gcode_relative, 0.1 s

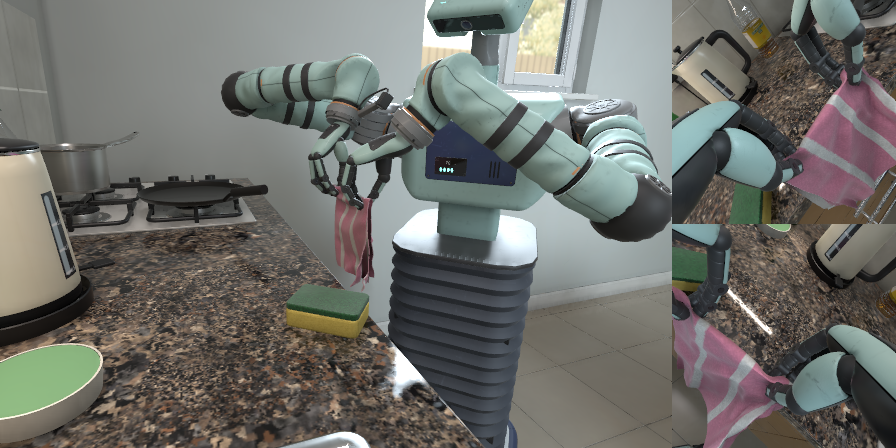R 369 -190 130, -8 27 -96, 76 -60 -24, 0, tips 13 35 103, 18 48 105, 3 47 105. L 437 -111 130, -13 -11 -98, -46 89 -4, 0, tips 14 -35 103, 17 -48 105, 4 -48 104. Camera 1005 99 266, -87 -40 -28, -42 91 2

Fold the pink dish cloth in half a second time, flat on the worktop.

T1 G91 G1 X1.9 Y-1.0 Z-4.7 A-0.1 B-0.1 C-0.1 S0.5
T2 G91 G1 X2.3 Y-2.0 Z-5.2
